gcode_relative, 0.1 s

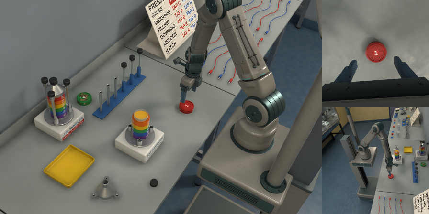R 408 -170 92, 0 0 -100, -4 -100 0, 88. Base. Camera -51 996 1249, 32 -63 -71, -85 -52 8

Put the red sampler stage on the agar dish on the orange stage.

G91 G1 X-0.1 Y-0.1 Z-9.8
